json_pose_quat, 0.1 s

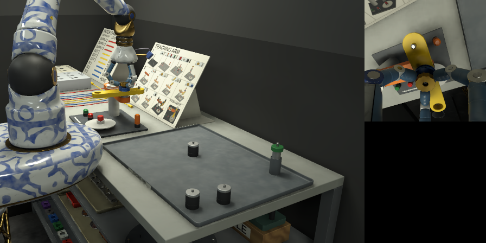R 416 316 159, -1 3 -100, -76 -65 -1, 32, tips 0 -24 132, 21 11 132, -21 12 133. Base. Camera -82 -987 499, 47 82 -32, 87 -49 3
{"arm": {"position": [0.416, 0.316, 0.159], "rotation": [0.010, -0.908, 0.418, 0.011], "gripper": 0.032, "thumb": [0.000, -0.024, 0.132], "index": [0.021, 0.011, 0.132], "middle": [-0.021, 0.012, 0.133]}, "base": [0.000, 0.000, 0.000]}

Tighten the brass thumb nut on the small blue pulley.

{"arm": {"rotation": [0.010, -0.909, 0.417, 0.011], "gripper": 0.041, "thumb": [0.000, -0.029, 0.132], "index": [0.025, 0.014, 0.132], "middle": [-0.024, 0.014, 0.132]}}
